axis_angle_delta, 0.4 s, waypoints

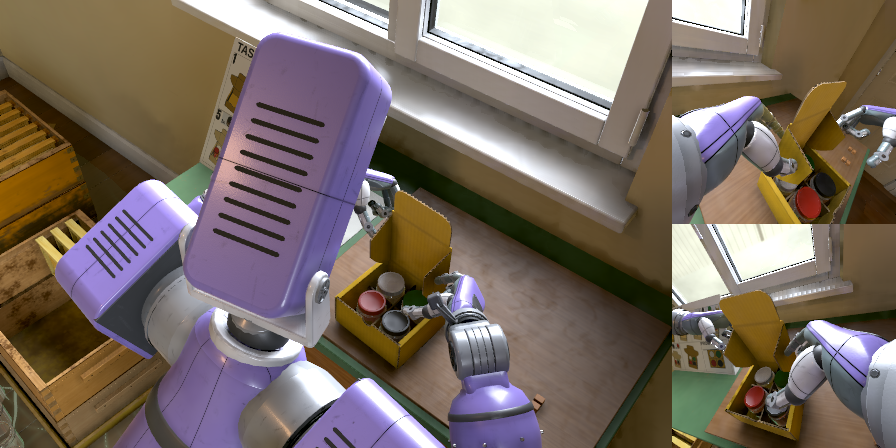R 441 45 169, -6 76 -65, 100 8 0, 47, tips 15 5 124, 15 89 125, 7 43 74, -10 40 66. L 499 189 173, -26 -72 -65, -94 35 -1, 24, tips 15 -20 124, 15 -74 126, 6 -43 74, -10 -40 66. Base. Camera -141 -379 1071, 47 51 -72, 74 -67 0

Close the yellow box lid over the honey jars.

right position: -1.7 -0.1 -1.0; rotation: 0.26 -0.20 0.94 0.2; gripper: 4.6; thumb: 0.0 0.0 0.0; index: 0.1 -0.1 0.0; middle: 0.0 0.0 0.0; ring: 0.0 0.1 -0.1
left position: -1.7 -0.3 -0.4; rotation: 0.09 -1.00 0.00 11.3; gripper: 2.3; thumb: 0.3 0.0 0.0; index: 0.0 0.1 0.0; middle: 0.0 0.0 0.0; ring: 0.0 0.1 0.0
